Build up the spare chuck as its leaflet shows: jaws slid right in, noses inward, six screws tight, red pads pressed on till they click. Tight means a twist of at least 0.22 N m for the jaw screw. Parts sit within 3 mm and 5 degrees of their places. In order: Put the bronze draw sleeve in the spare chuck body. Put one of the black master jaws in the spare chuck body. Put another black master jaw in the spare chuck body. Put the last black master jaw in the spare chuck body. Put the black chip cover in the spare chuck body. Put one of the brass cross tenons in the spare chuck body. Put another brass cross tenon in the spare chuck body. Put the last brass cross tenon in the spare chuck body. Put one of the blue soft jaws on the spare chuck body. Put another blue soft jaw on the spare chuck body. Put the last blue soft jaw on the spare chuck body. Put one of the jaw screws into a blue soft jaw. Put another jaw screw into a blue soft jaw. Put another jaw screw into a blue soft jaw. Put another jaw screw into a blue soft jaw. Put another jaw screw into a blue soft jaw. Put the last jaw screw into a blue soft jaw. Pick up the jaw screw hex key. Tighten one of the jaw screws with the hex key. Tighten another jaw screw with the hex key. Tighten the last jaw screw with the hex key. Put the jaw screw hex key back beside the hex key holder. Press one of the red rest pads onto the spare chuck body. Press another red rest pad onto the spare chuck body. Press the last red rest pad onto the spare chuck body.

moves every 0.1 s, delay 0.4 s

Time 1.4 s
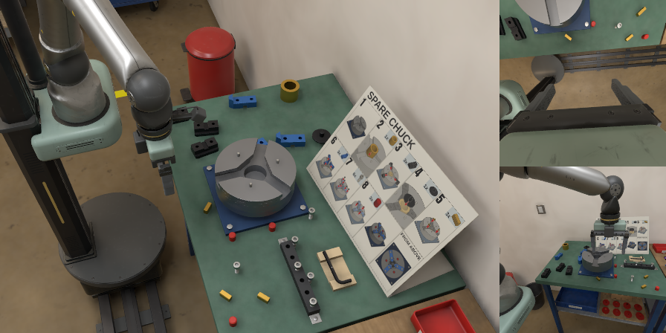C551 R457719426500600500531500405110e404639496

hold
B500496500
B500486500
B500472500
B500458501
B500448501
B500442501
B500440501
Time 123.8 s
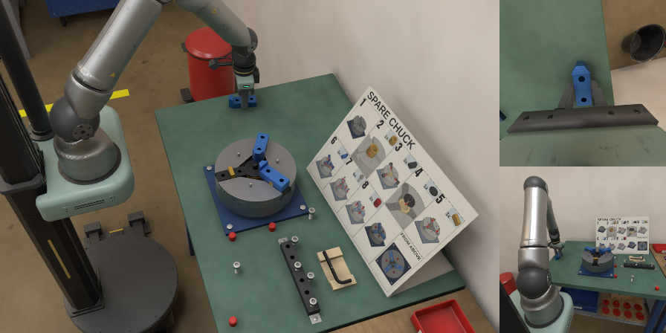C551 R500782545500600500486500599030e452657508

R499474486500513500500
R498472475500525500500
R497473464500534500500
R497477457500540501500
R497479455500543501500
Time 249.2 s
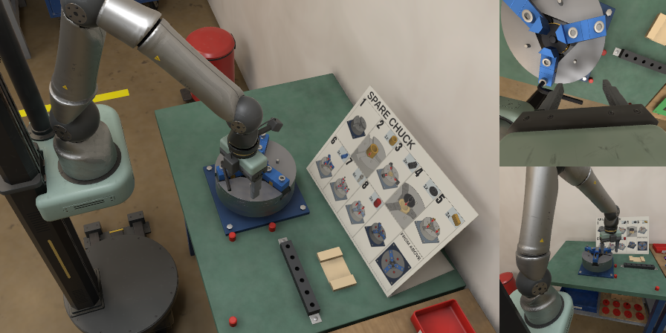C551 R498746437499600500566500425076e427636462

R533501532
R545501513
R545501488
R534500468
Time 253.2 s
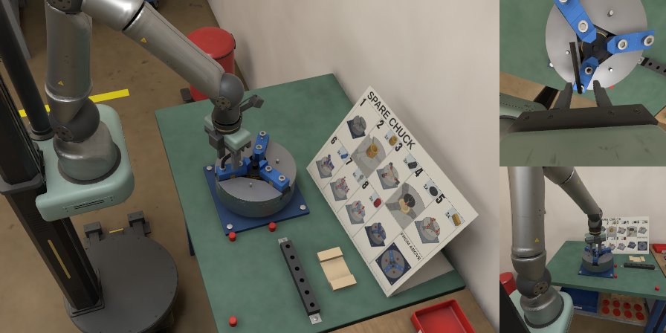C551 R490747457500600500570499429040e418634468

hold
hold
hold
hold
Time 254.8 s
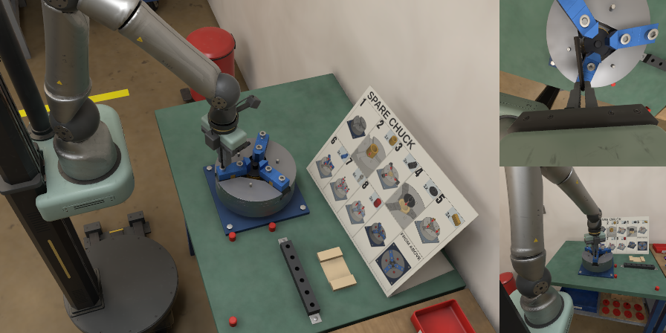C551 R489747456500600499566500424008e418634468

R501500499501515501500
hold
hold
hold
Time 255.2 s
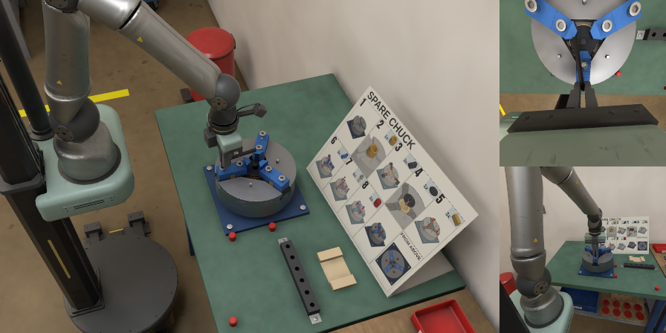C551 R489747456501600499533499405008e418634468

hold
R500500500500491500500
R500500501500482500500
R500500501501487500500
R500498500
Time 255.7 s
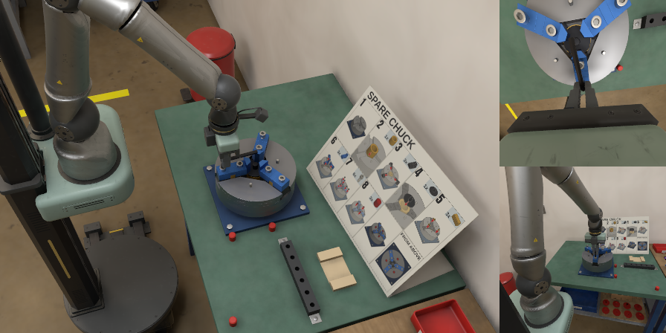C551 R489747456500600500525500403009e419634468

R500491500500499500500
R502483502
R508477510500499500500
R517476519
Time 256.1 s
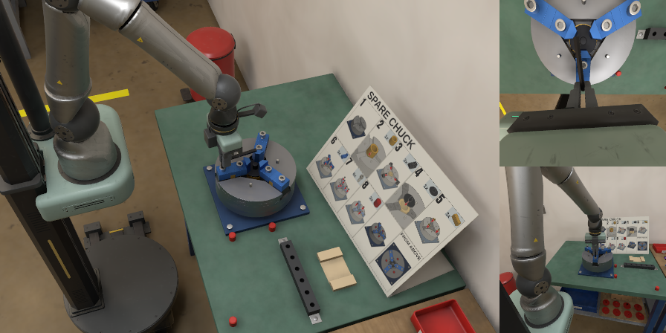C551 R489747456500600500541500409008e418634468

R527484530500498500500
R533494538500497499500
R536498541e528507499
R535499540501498499500
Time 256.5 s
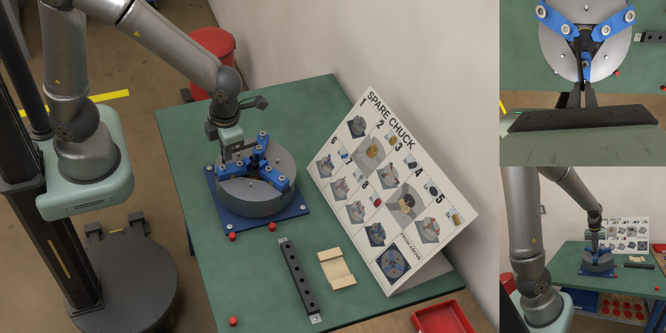C551 R492739459500600500542500409008e416633470

R529506532501498499500
R521513525
R511515513
R504514504500499500500
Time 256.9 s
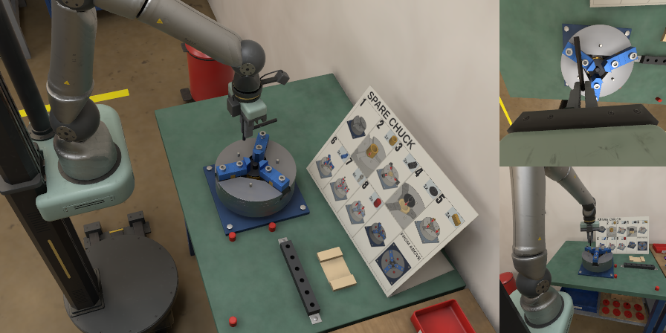C551 R506736475501600500545500411008e428636470

R501508501
R500502500
hold
hold
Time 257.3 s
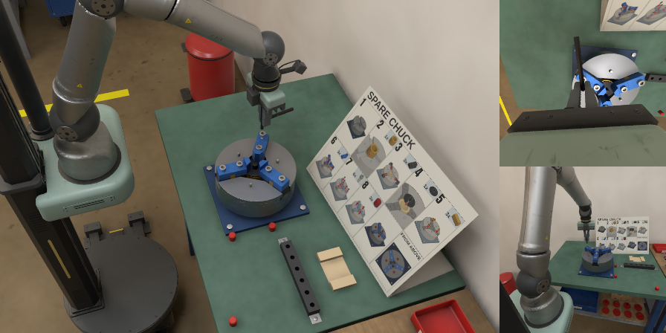C551 R514740484501600500546500411008e435639471

R500500500
hold
hold
R500501500500501499500
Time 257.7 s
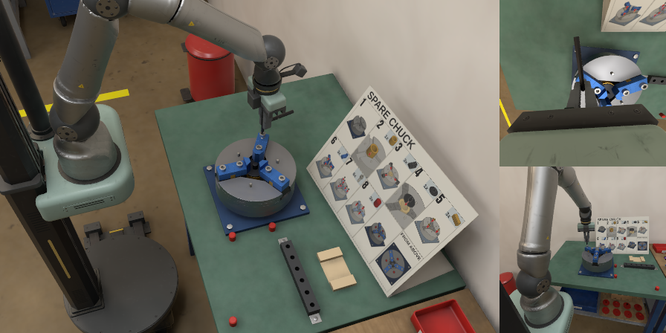C551 R514743484501600500547500412008e436639471

R501503500
R501505500499501499500
R501506500
R500505499
R500500500
hold
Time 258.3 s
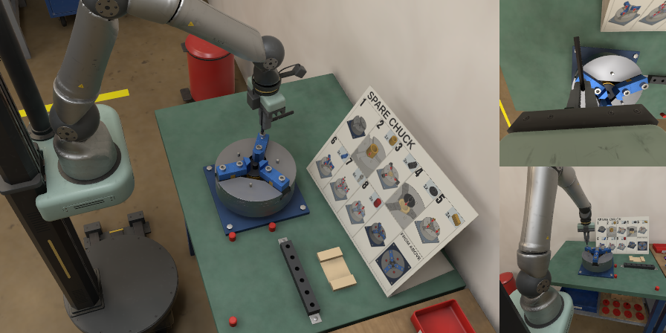C551 R514744484502600500546499411008e436639471

hold
R500500499
hold
hold
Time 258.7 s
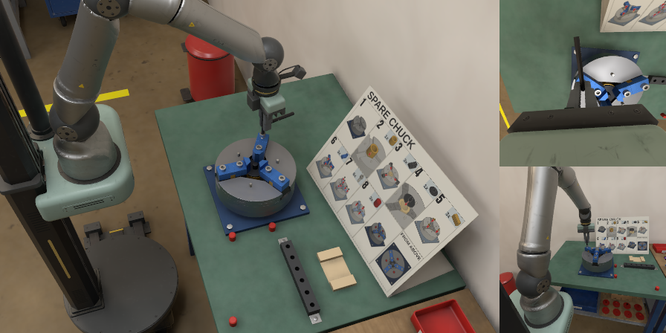C551 R514744484502600499546499411008e436639471

hold
hold
R500500499
R500501499
hold
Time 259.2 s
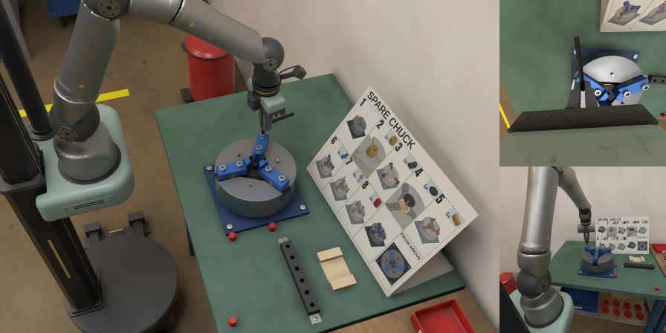C551 R514744483502600499546499411008e437639471

hold
R501502500
hold
R500503500
R500503500
R500503500
R500502500
hold
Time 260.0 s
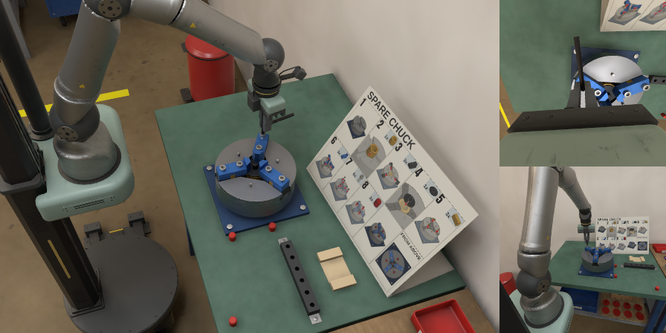C551 R514745484502600499546499411008e437640471

hold
R500501500500501500540
R500501500500501500540
R500501500500500500540
R500500500500500500528
hold
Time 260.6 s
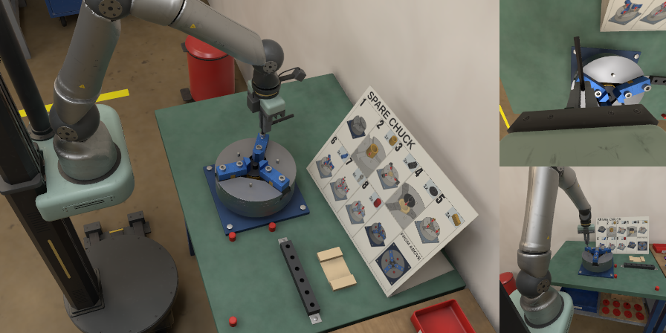C551 R514746484502600499545498411008e437640471

hold
R505500501500499501500
R512499503500499502500
R521499500
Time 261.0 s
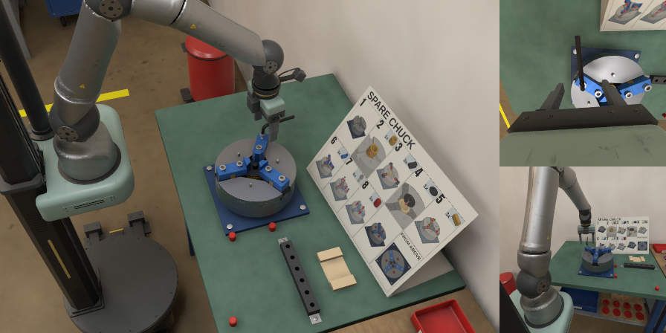C551 R514746484502600499545498411076e437640471

R528500493
R528501479
R522501464501500500500
R505500456
